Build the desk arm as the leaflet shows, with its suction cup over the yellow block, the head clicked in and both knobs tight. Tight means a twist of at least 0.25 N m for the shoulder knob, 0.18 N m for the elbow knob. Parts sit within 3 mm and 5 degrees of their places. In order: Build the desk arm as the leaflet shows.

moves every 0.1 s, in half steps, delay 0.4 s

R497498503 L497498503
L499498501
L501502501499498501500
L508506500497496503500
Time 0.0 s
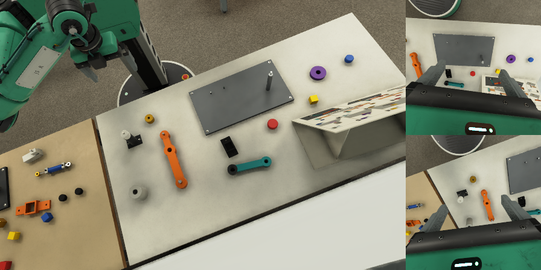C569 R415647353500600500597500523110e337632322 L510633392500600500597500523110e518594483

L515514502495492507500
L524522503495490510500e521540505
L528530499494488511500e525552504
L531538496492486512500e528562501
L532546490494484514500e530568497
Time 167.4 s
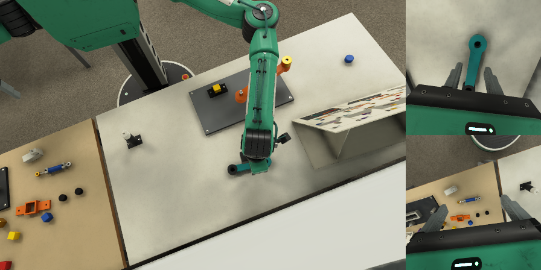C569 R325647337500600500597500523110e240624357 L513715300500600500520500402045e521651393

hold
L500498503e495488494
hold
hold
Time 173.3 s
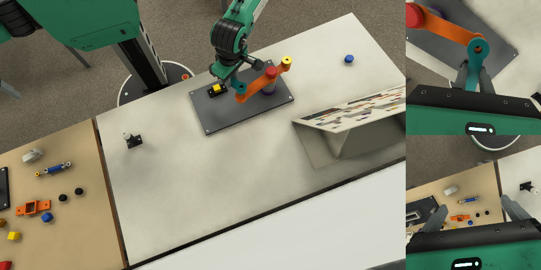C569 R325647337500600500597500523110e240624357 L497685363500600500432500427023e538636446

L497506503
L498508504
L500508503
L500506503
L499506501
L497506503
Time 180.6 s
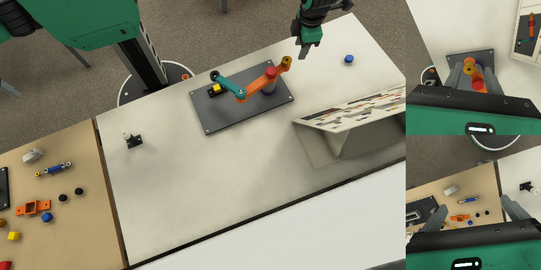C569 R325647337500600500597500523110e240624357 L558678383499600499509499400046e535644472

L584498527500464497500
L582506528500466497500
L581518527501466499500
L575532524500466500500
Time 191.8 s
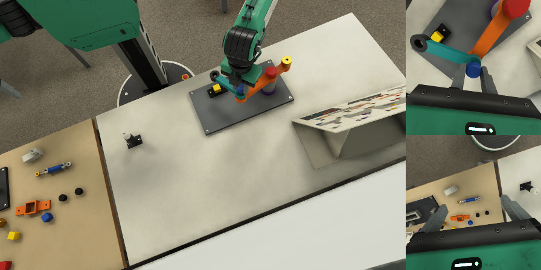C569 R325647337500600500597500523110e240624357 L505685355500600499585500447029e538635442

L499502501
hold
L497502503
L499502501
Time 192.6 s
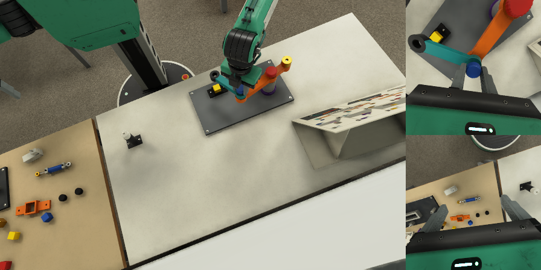C569 R325647337500600500597500523110e240624357 L505687355500600499585500447029e538636442

hold
L499498501
hold
hold
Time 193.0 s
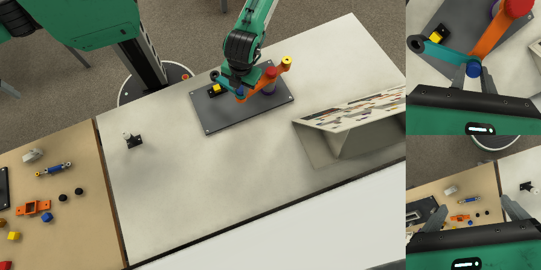C569 R325647337500600500597500523110e240624357 L505688355500600500585500447029e538636442

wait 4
L497498503497512500500
L497500503497528500500
L497502503500546500500
L497502503500560500500
L497502503500572500500
L497502503500582500500
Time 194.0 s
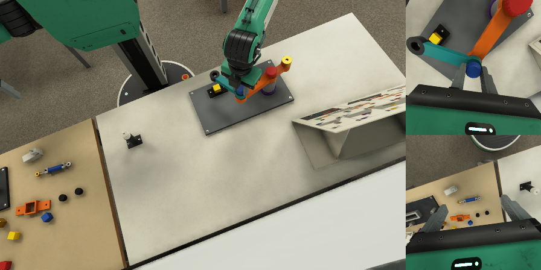C569 R325647337500600500597500523110e240624357 L505688355500600499580500440029e538636443

L497502503500588500500
L497502503500588500500
L497500503500586500500
L498500504499588499500
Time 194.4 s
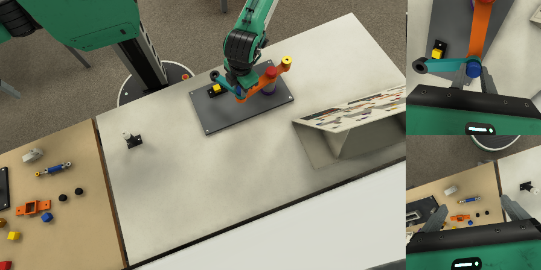C569 R325647337500600500597500523110e240624357 L505688355499600499542500409029e538637443

L498502504499588499500
L498502504500588500500
L498500504500588500500
L499500501500586500500
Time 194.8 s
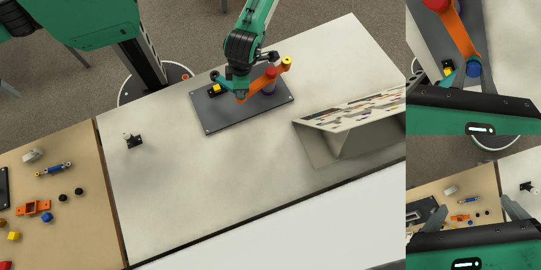C569 R325647337500600500597500523110e240624357 L505688355499600500488500401029e538637442

L499502501500582500500
L499502501499574499500
L499500501500564500500
L499500501500554500500
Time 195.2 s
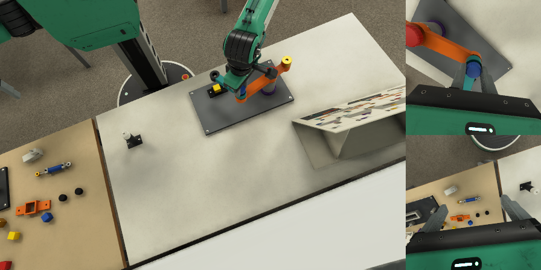C569 R325647337500600500597500523110e240624357 L505688355499600501427500432029e538638442

L499502501500540500500
L499502501500528500500
L499502501500516500500
hold
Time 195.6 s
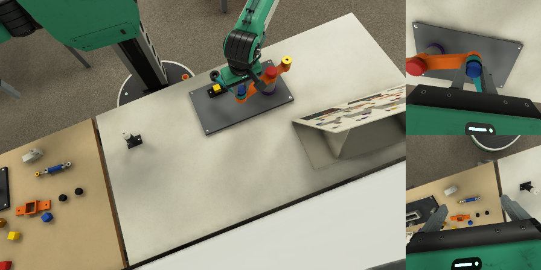C569 R325647337500600500597500523110e240624357 L505688356500600501404500472029e538639442

hold
L497500503
L497500503500500500515
L497500503500500500509
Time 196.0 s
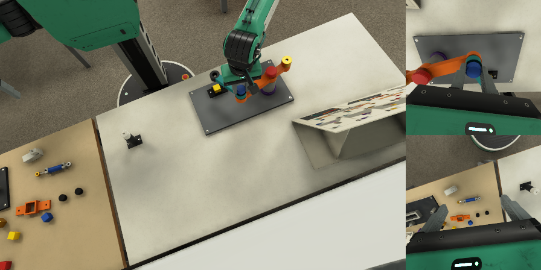C569 R325647337500600500597500523110e240624357 L505688356500600501401500486029e538639442

hold
hold
L500498503500496500500
L500498500500484500500
L500498500500468500500
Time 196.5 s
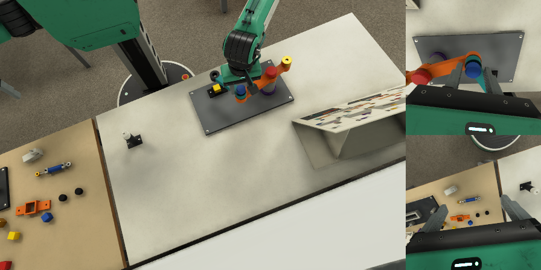C569 R325647337500600500597500523110e240624357 L505688356500600501401500486038e538639442

L500498500500448500500
L499498501500430500500
L499498501499416499500
L499498501499408499500e500496500
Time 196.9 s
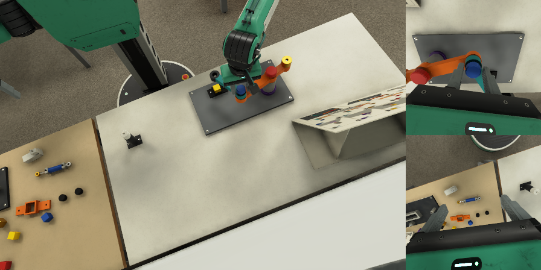C569 R325647337500600500597500523110e240624357 L505688355500600501402500478038e538639442

L500498503500406500500
L499498501500404500500
L499498501500406500500
L499498501499404501500
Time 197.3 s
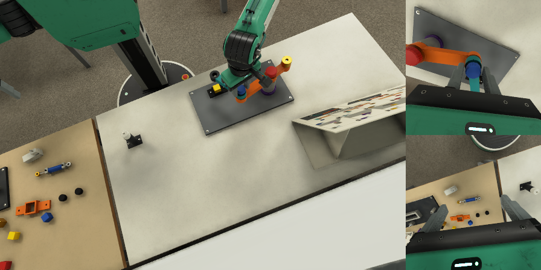C569 R325647337500600500597500523110e240624357 L505688355500600500421500438038e538640442

L499498501499402501500e499496499
L499498501500404500500
L499498501500404500500
L499500501500404500500
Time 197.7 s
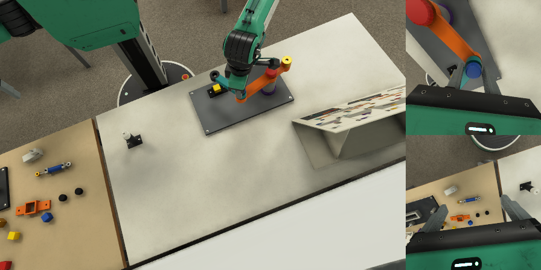C569 R325647337500600500597500523110e240624357 L505688355500600500487500401038e538640443

L499498501500404500500
L499498501500402500500e499492496
L499498501499404501500
L499496501499404501500
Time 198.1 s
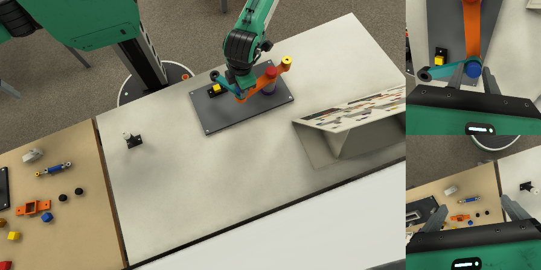C569 R325647337500600500597500523110e240624357 L505688355500600499554499416038e538640443

L500498503500404500500
L500498503500404500500
L499498501500404500500
L500498503500406500500e499492496
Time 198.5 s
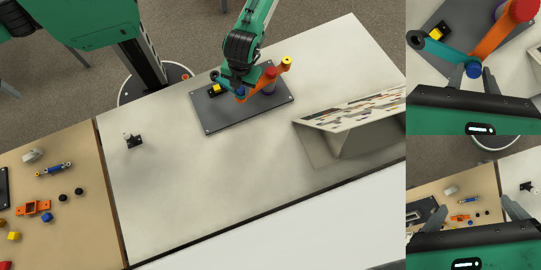C569 R325647337500600500597500523110e240624357 L505688355500600498595500470038e538639443

L500498503499412501500
L499496501499422501500
L499498501500434500500
L499500501500448500500
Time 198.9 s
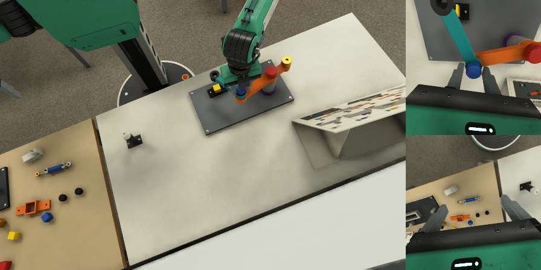C569 R325647337500600500597500523110e240624357 L505688355501600499592500538038e538639443

L499500501500470500500
hold
hold
L499498501500500500497
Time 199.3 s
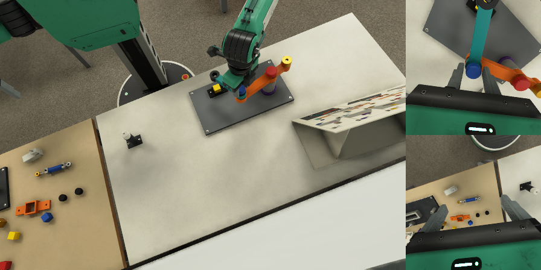C569 R325647337500600500597500523110e240624357 L505688355501600499560500580038e538639442

hold
L499498501500500500497
hold
L499498501500500500497
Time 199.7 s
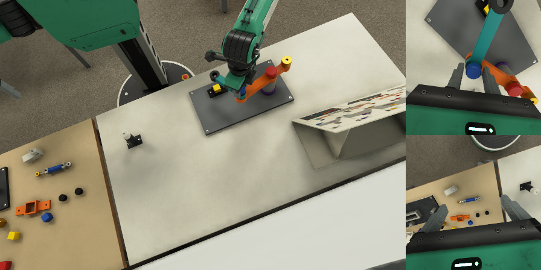C569 R325647337500600500597500523110e240624357 L505688355501600499552500585037e538639442

hold
L499498501500500500497
hold
hold
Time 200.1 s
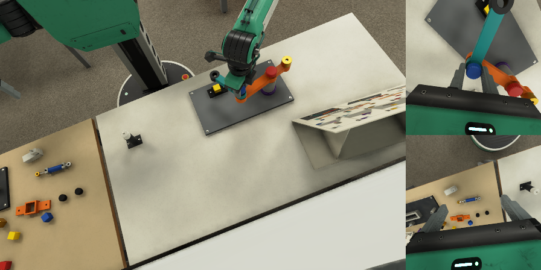C569 R325647337500600500597500523110e240624357 L505688355501600500552500585029e538639442

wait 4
L499498501500508500500
L499498501500520500500
L499498501500528500500
L499498501500532500500
L499498501500532500500
L499498501500532500500
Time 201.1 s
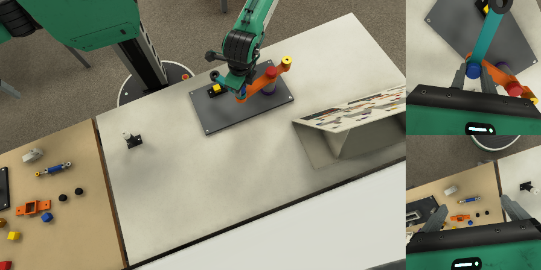C569 R325647337500600500597500523110e240624357 L505688355501600500555500583029e538639442

L499498501500532500500
L499498501500532500500
L499498501500532500500
L499498501500532500500
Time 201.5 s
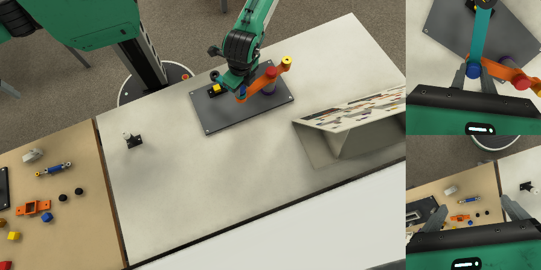C569 R325647337500600500597500523110e240624357 L505688355501600499573500569029e538639442

L499498501500532500500
L499498501500532500500
L499498501500532500500
L499498501499532499500
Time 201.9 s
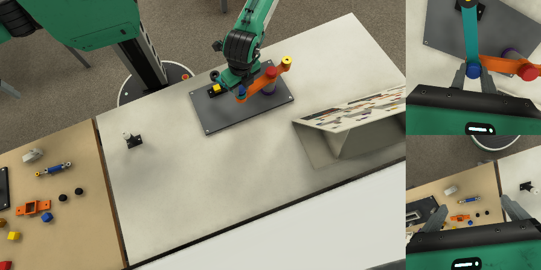C569 R325647337500600500597500523110e240624357 L505688355501600499587500550029e538639443

L499498501500532497500
L499498501501532499500
L499498501500532500500
L499498501500532500500
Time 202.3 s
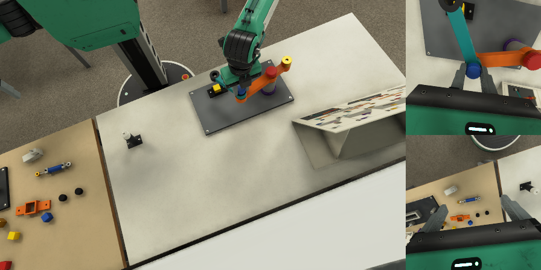C569 R325647337500600500597500523110e240624357 L505688355500600499595500531029e538640443

L499498501500524500500
L499498501500512500500
hold
hold
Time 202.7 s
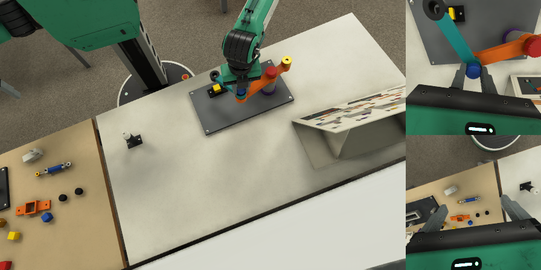C569 R325647337500600500597500523110e240624357 L505688355501600499600499505029e538640443

L499498501500504500500
L499498501500532500500
L499498501501560499500
L499498501501574499500
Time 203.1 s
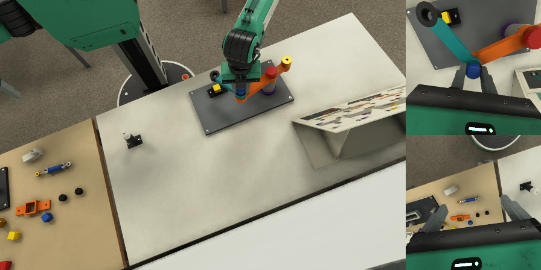C569 R325647337500600500597500523110e240624357 L505688355501600499600499497029e538640443

L500498503500578500500
L500498503500578500500
L500498503500578497500
L499498501500578497500
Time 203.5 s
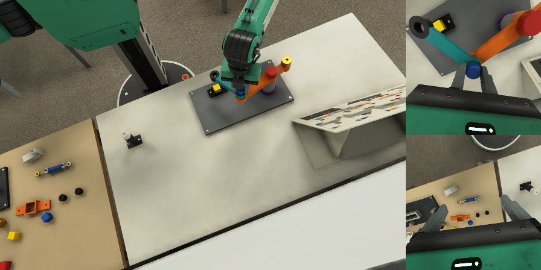C569 R325647337500600500597500523110e240624357 L505688355501600500593499463029e538640442

L499498501501578499500
L499498501500578500500
L499498501500578500500
L499498501501578499500
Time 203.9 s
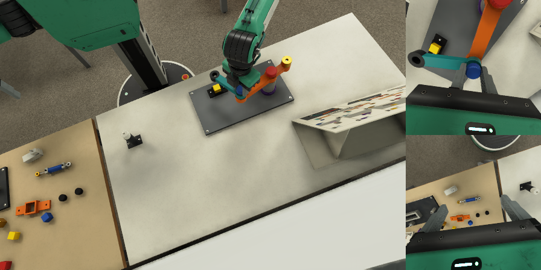C569 R325647337500600500597500523110e240624357 L505688355501600499558499418029e538641442

L499498501500578497500
L499498501500576500500
L499498501500578500500
L499498501500578500500
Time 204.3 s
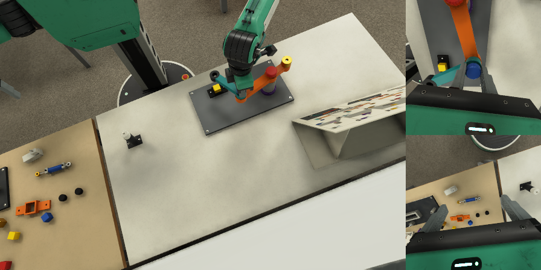C569 R325647337500600500597500523110e240624357 L505688355501600500505500400029e538642442

L499498501500578500500
L499498501501576499500
L499498501501578499500
L499498501500578500500
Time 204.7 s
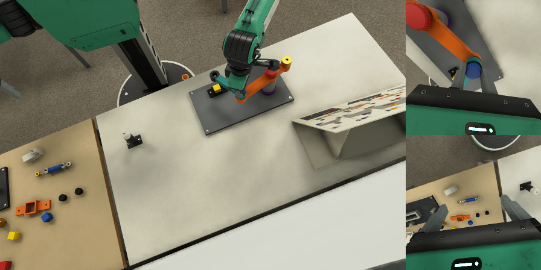C569 R325647337500600500597500523110e240624357 L505688355501600499451500413029e538642442

L499498501500576500500
L499498501500572500500
L499498501500548500500
hold
